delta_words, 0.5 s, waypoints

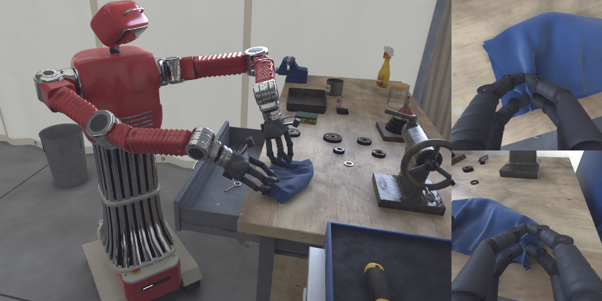R 138 546 879, 86 50 -3, -4 0 -100, 0, tips 18 -4 148, 18 6 149, -18 4 146, -18 -12 147. L 202 566 1058, 29 94 -18, -53 0 -85, 0, tips 18 2 147, 18 -8 148, -18 -1 145, -18 15 146. Camera 744, 0 45 89, 100 -1 0

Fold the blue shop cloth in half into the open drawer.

R down 1 near 1t500518490i500473484m500478488r500523489 L down 3 away 2t500485491i500523487m500517490r500481492
